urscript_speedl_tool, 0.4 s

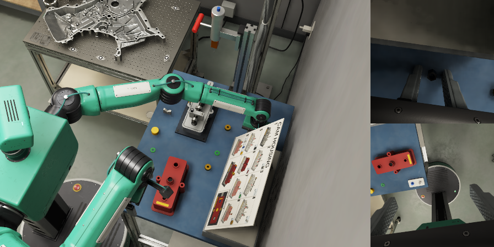R -117 1148 398, 0 100 0, -34 0 -94, 110. L 307 1656 829, -5 99 -12, -93 0 38, 31. Base. Camera 1672, 1 88 48, 100 -1 0

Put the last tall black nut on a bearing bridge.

speedl(in_tool([0.000, 0.000, 0.000, 0.00, 0.00, 0.00]), a=5) # right
rq_move(0) # right
speedl(in_tool([0.000, -0.001, 0.000, 0.00, 0.00, 0.00]), a=5) # left
rq_move(255) # left
set_base([0.000, 0.000, 0.000])
